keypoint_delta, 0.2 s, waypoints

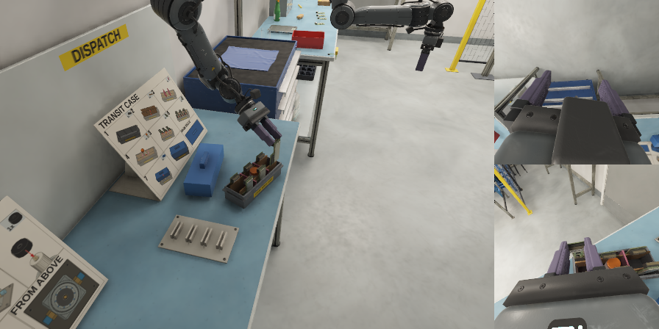R 82 552 798, 66 55 -52, -62 0 -79, 30. L 746 497 1277, 0 100 0, -50 0 -86, 94. Base. Camera 708, 0 64 77, 100 1 0

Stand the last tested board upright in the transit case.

R497514499496499496503499505 B500500500
